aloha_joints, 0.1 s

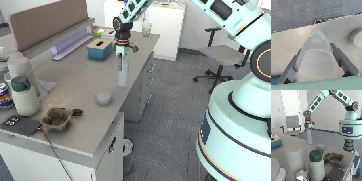R joints 24 57 -5 79 6 44 -32, 606 -302 116, 0 0 -100, 0 100 0, 69. Torso joints 180. Camera 295 615 613, 20 -80 -56, -96 -27 5
[0.425, 0.987, -0.094, 1.384, 0.111, 0.775, -0.556, 0.86, 0.180]

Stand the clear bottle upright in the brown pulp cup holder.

[0.426, 0.988, -0.094, 1.384, 0.112, 0.776, -0.557, 0.70, 0.180]
